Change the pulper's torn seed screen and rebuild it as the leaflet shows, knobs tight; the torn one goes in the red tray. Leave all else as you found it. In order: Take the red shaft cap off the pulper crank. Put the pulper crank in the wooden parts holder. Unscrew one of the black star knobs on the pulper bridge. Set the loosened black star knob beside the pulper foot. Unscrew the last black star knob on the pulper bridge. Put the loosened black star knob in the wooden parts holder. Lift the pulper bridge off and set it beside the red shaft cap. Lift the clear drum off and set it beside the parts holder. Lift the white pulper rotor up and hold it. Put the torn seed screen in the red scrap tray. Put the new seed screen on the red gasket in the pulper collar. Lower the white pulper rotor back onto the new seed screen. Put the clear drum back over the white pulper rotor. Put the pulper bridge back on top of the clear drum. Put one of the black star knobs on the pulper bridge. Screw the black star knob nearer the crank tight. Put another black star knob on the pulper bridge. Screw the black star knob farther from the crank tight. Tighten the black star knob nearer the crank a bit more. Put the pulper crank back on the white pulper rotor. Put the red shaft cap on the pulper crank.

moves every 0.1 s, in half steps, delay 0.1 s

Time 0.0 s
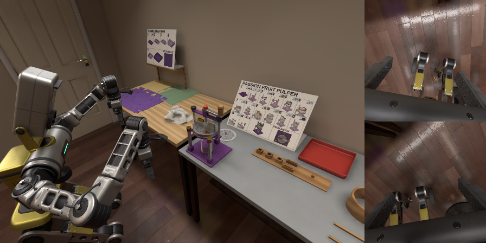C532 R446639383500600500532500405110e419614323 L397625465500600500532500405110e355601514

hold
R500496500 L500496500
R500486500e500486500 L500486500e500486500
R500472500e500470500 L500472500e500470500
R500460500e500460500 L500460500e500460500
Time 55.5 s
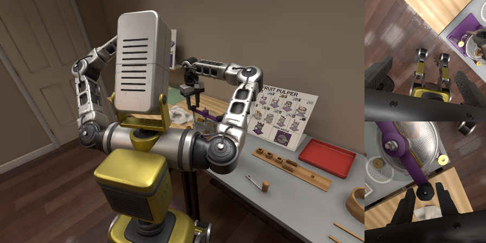C532 R498612455500600499406500465037e549561404 L451569451500600500595500469110e389548437

R500500500500612500500
R500500500500612500500e491474490
R500498500501612498500
R500498500501612498500
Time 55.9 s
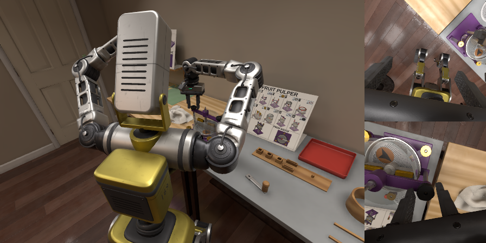C532 R498612455500600500411500546037e547557402 L451569451500600500595500469110e389548437

R500500500500612500500
R500502500500612500500
R500500500500612500500
R500500500500612500500
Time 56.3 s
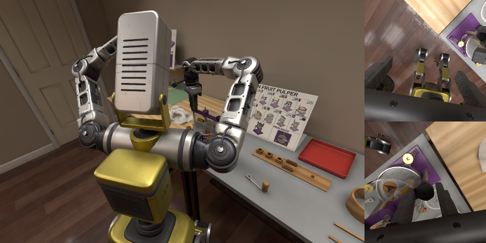C532 R498612455500600500475500597037e545552401 L451569451500600500595500469110e389548437

R500500500500612500500
R500500500500588500500e485476489
R498498499500542500500
R500498500500510500500
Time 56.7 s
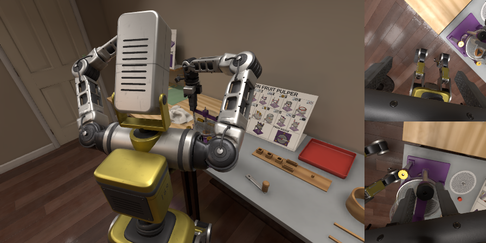C532 R498612455500600500543500590037e542547399 L451569451500600500595500469110e389548437

hold
hold
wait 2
R500502500
hold
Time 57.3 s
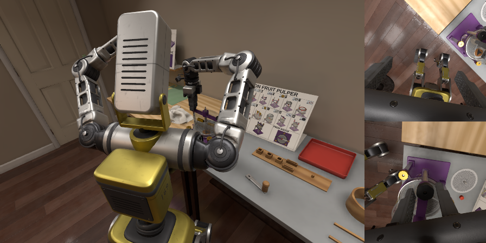C532 R498611455500600500544500590037e542547398 L451569451500600500595500469110e389548437

hold
hold
R501500498500500500463
hold
R500500500
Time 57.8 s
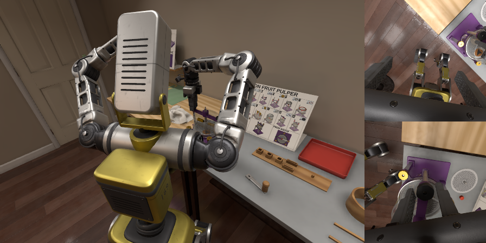C532 R498612455500600500544500590031e542547398 L451569451500600500595500469110e389548437

hold
R498500499500476500500
R498500499500432500500
R500500500500400500500
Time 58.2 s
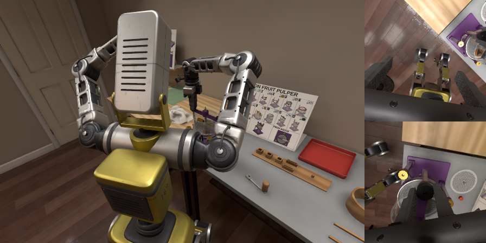C532 R498612455500600500538500593028e542547399 L451569451500600500595500469110e389548437

R500500500500388500500
R498500499500388500500
R499500497500388500500
R499500497500388500500
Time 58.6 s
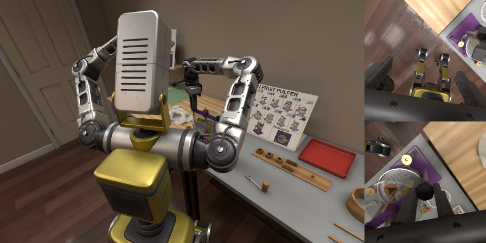C532 R498612455500600500462500592028e545552401 L451569451500600500595500469110e389548437

R499500497500388500500
R499500497498388499500
R499500497498388499500e504516506
R501500498500388500500
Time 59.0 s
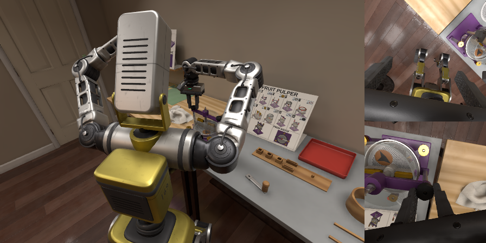C532 R498612455500600500406500534028e548558403 L451569451500600500595500469110e389548437

R501500498498388499500
R501500498498388499500
R501500498500388500500
R501500498500388500500
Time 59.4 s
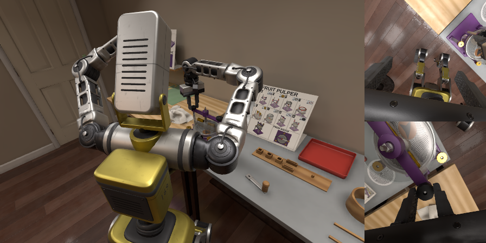C532 R498612455500600500412500453028e549562404 L451569451500600500595500469110e389548437

R501500498500388500500e503512503
R501502498500388500500
R503502499500388500500
R503502499500388500500
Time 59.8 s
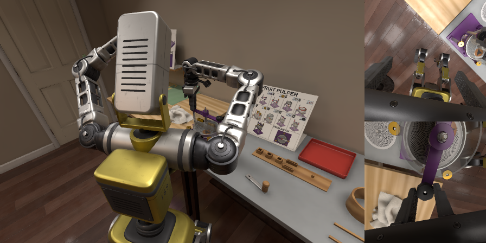C532 R498612455500600500476500403028e550565405 L451569451500600500595500469110e389548437

R503502499500388500500
R503502499500388500500
R502502501501388498500
R502502501501388498500e501508503
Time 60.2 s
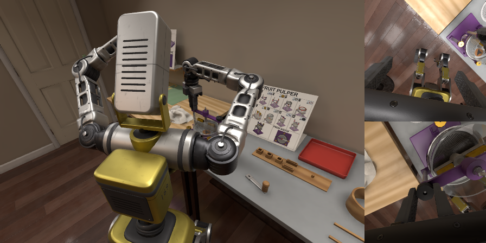C532 R498612455500600500555500417028e550569406 L451569451500600500595500469110e389548437

R502502501500388500500
R502502501500388500500
R500502500500388500500
R500502500500388500500
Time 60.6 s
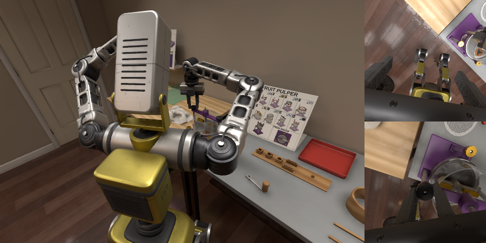C532 R498612455500600500599500485028e550571407 L451569451500600500595500469110e389548437

R500502500500388500500
R500502500500412500500
R500502500500456500500
hold
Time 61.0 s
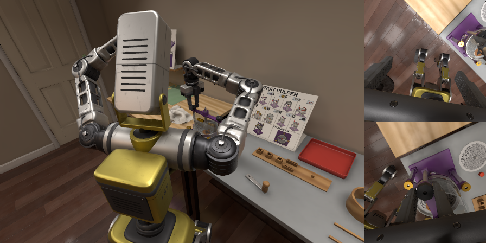C532 R498612455500600500582500558028e550574408 L451569451500600500595500469110e389548437

hold
R500502500500500500514
R500502500500500500509
hold
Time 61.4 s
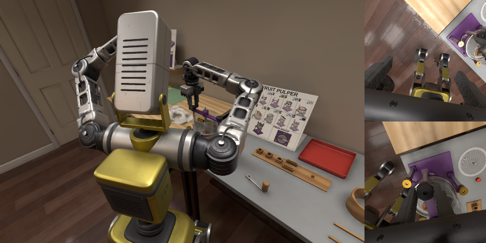C532 R498612455500600500578500562042e550574408 L451569451500600500595500469110e389548437

hold
R500500500500508500500
R500500500500546500500
R500500500500588500500e500484496
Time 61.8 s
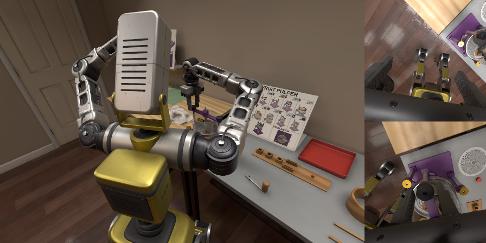C532 R498612455500600500580500560037e550574408 L451569451500600500595500469110e389548437

R500498500500608500500
R500498500500612500500
R500500500500612500500
R500500500500612500500
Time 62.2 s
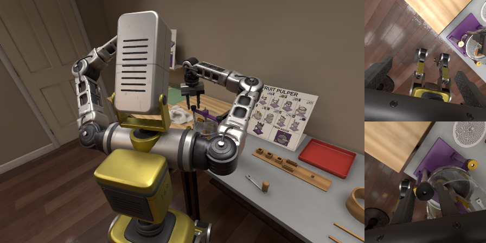C532 R498612455500600500600500492037e550571407 L451569451500600500595500469110e389548437

R500500500500612500500
R500500500500612500500
R500500500500612500500e498482495
R500500500500612500500
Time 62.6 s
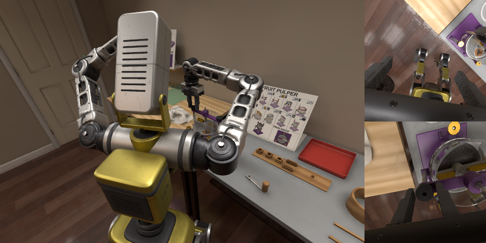C532 R498612455500600500561500421037e550569407 L451569451500600500595500469110e389548437

R500500500500612500500
R500500500500612500500
R498500499500612500500
R498500499500612500500
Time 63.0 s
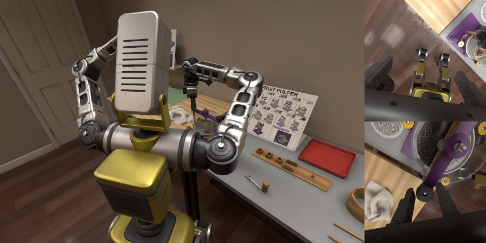C532 R498612455500600500492500400037e550566405 L451569451500600500595500469110e389548437

R500498500500612500500e497478492
R502500501500612500500
R500500500500612500500
R500500500500610500500
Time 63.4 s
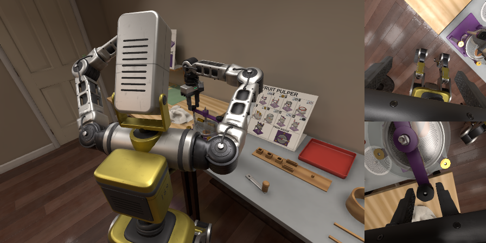C532 R498612455500600500415500447037e549562404 L451569451500600500595500469110e389548437

R500500500501610498500
R500500500501612498500e490476492
R498500499500612500500
R500500500500612500500
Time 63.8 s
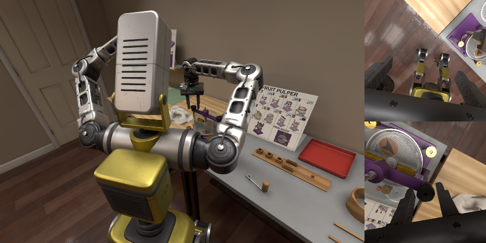C532 R498612455500600500404500527037e548558403 L451569451500600500595500469110e389548437

R500500500500612500500
R500498500500612500500
R500500500500612500500
R500500500500612500500e485472489
